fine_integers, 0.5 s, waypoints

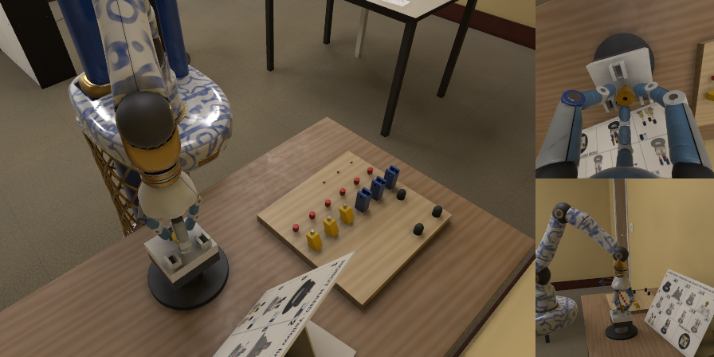R 441 -164 138, -2 1 -100, 71 71 -1, 32, tips 0 -23 147, 21 12 147, -21 12 146. Base. Camera 873 -322 704, -54 45 -71, 66 75 -2
44073,-16396,13842,-11965,-28793,-9,3203,0,-2339,14657,2110,1193,14652,-2108,1233,14643,0,0,0

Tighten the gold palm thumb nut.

44031,-16411,13779,-8926,-29875,-107,514,0,476,13263,-1178,-717,12534,1210,-683,12534,5,-9,0
